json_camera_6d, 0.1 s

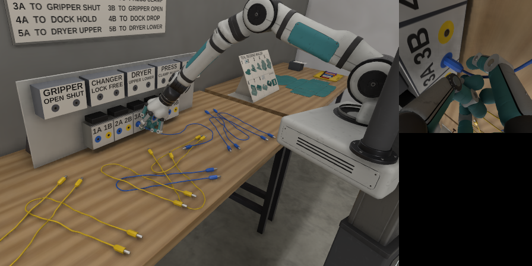R -235 -31 1197, -63 65 43, 13 63 -77, 32, tips 0 29 99, 15 -5 147, 16 22 108, -10 13 147, 14 5 119. Base. Camera 593, 9 -89 -45
{"arm": {"position": [-0.235, -0.031, 1.197], "rotation": [0.768, 0.427, 0.478, 0.130, 0.627, -0.768], "gripper": 0.032, "thumb": [0.000, 0.029, 0.099], "index": [0.015, -0.005, 0.147], "middle": [0.016, 0.022, 0.108], "ring": [-0.010, 0.013, 0.147], "little": [0.014, 0.005, 0.119]}, "base": [0.000, 0.000, 0.000]}

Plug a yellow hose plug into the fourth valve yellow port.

{"arm": {"position": [-0.226, -0.033, 1.189], "rotation": [0.768, 0.427, 0.478, 0.130, 0.627, -0.768], "gripper": 0.031, "thumb": [0.000, 0.028, 0.100], "index": [0.015, -0.005, 0.147], "middle": [0.016, 0.022, 0.108], "ring": [-0.010, 0.013, 0.147], "little": [0.016, 0.005, 0.116]}, "base": [0.000, 0.000, 0.000]}
